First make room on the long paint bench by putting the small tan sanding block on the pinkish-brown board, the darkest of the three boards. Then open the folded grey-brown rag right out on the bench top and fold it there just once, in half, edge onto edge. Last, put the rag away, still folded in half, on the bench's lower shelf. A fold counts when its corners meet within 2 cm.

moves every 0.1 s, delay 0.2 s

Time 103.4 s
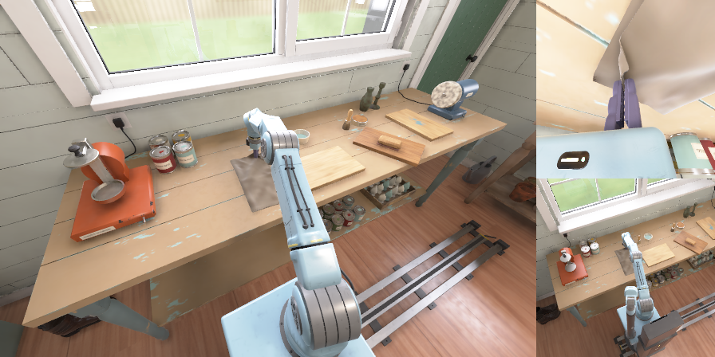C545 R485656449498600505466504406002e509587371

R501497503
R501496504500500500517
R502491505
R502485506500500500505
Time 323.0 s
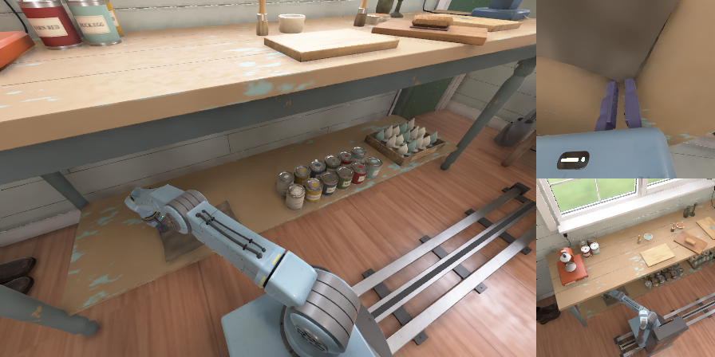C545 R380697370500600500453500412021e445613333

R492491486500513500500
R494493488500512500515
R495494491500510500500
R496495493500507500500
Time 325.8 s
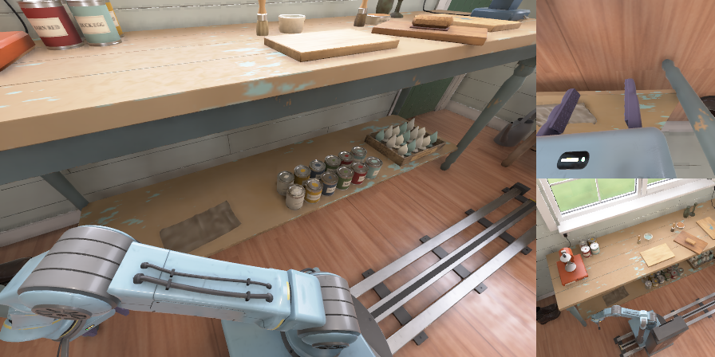C545 R380673270501600500419501442070e441568274

R500491470
R500494480
R500497490
hold
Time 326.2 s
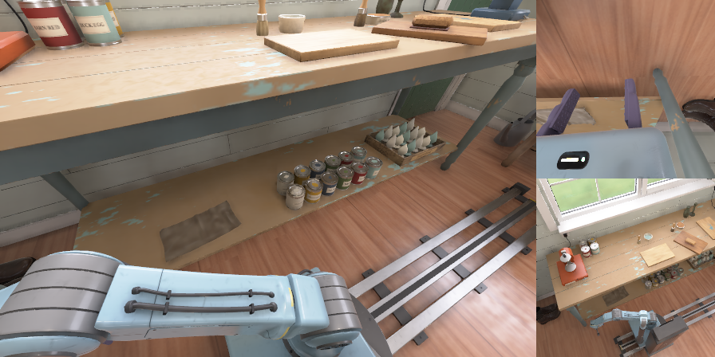C545 R380669257501600500419501442070e442567266

hold
hold
hold
hold
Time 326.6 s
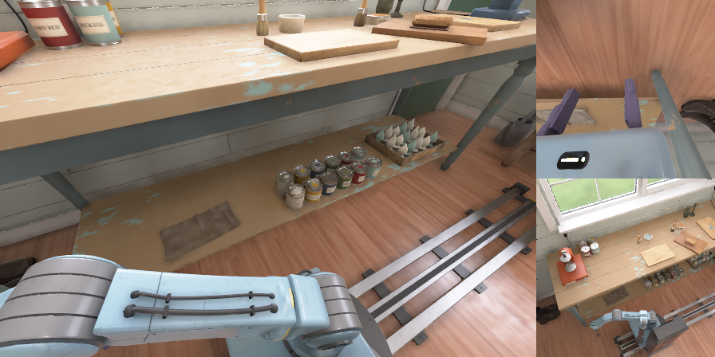C545 R380668255501600500419501442070e443566265

hold
hold
hold
hold
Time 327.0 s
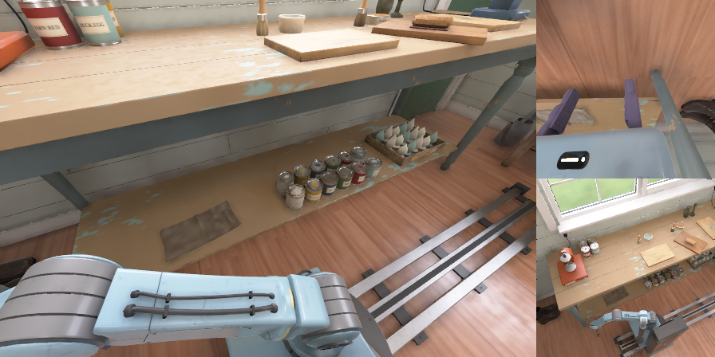C545 R380668255501600500419500442070e443566265

done
